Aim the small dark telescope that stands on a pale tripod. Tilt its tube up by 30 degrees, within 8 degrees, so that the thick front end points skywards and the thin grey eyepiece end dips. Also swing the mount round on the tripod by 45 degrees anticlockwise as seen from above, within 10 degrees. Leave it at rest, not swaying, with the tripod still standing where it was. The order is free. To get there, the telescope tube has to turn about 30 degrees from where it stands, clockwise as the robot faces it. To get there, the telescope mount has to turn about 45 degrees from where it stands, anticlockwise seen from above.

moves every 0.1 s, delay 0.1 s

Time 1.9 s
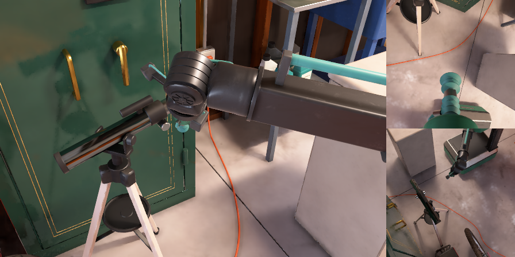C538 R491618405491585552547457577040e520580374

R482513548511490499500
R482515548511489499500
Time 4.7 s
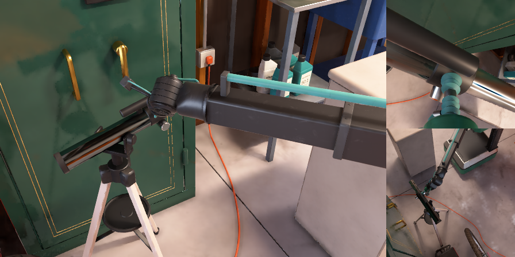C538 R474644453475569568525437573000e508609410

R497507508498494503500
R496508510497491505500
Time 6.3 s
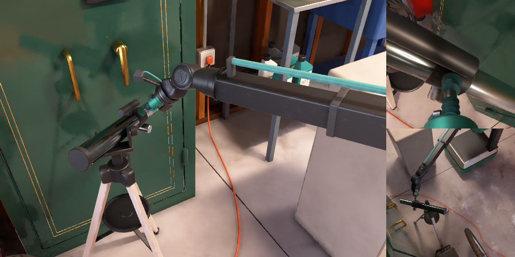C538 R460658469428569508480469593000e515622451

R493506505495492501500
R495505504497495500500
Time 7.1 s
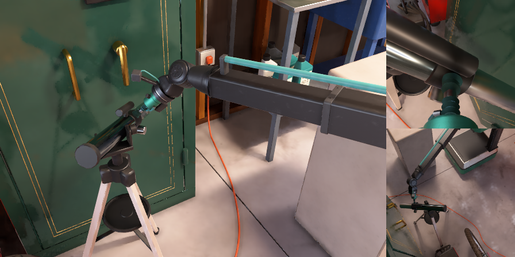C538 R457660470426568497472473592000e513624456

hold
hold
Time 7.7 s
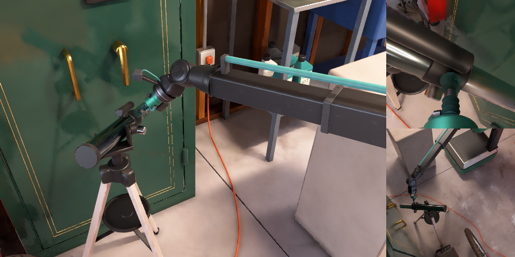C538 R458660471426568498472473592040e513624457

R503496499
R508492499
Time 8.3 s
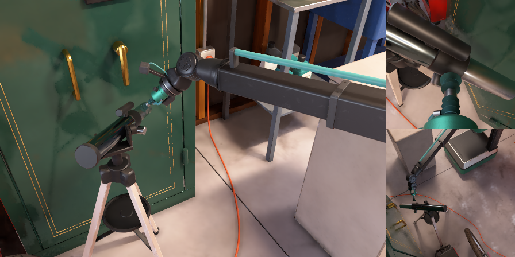C538 R465652471426568498472473592040e521617456

R525464501
R521464500
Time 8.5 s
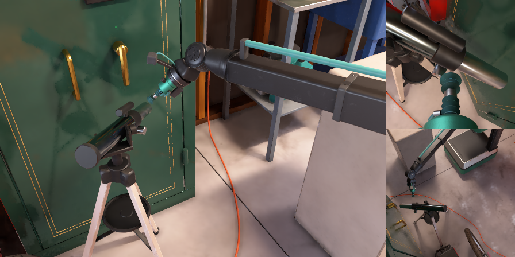C538 R471644471426568498472473592040e526610456

R517471500
R512478501
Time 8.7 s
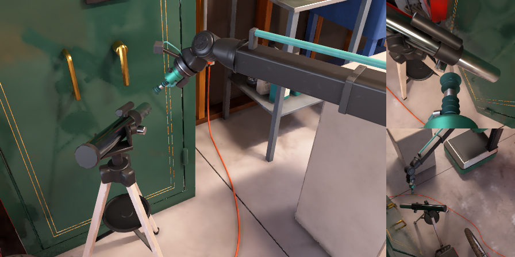C538 R475637471426568498472473592040e529604456

R506489501
R501496500
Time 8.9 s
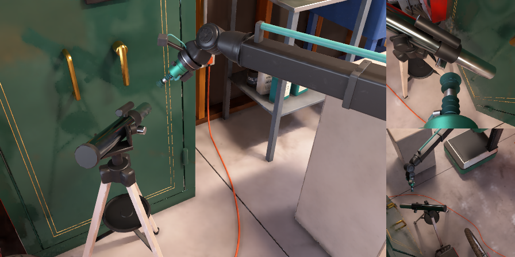C538 R476635471426568498472473592040e531602456

hold
hold
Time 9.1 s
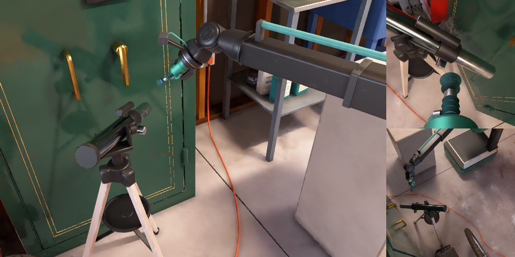C538 R476635471426568497472473592040e531601456

hold
hold
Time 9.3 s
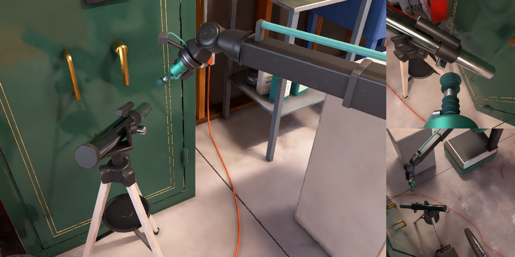C538 R476634471426568497472473592040e531601456

hold
hold
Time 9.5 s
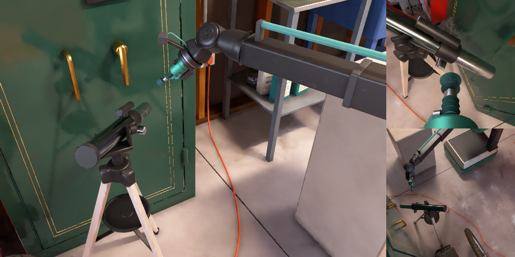C538 R476635471426568497472473592040e531601456

hold
hold
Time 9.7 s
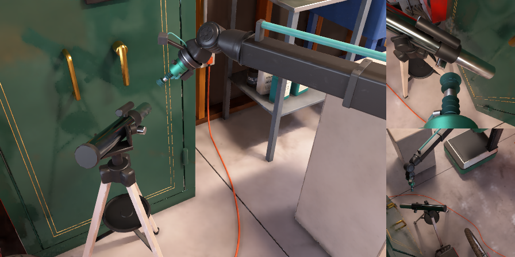C538 R476635471426568497472473592040e531601456

hold
hold
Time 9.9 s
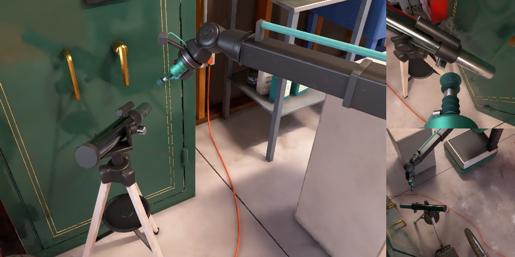C538 R476635471426568497472473592040e531601456

hold
hold
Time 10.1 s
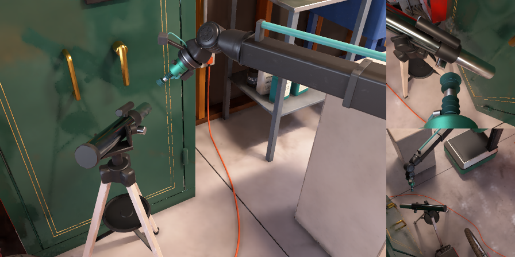C538 R476635471426568497472473592040e531601456

hold
hold
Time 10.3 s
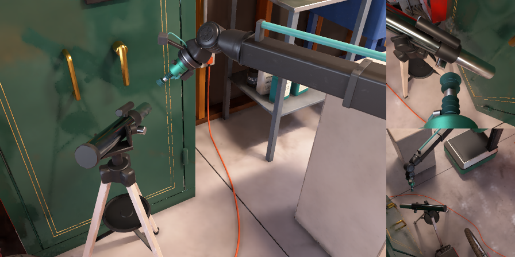C538 R476635471426568497472473592040e531601456

done
